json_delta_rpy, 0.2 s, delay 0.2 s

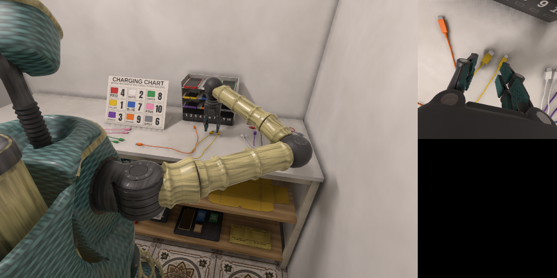R 697 -332 811, 10 0 -100, -3 -100 -1, 48. Base. Camera -329 -453 1392, 84 11 -54, 15 -99 3

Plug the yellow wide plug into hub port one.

{"arm": {"position": {"x": -1.3, "y": 4.9, "z": -4.4}, "rotation": {"roll": 0.1, "pitch": 0.0, "yaw": -7.1}, "grip": 0.20}}
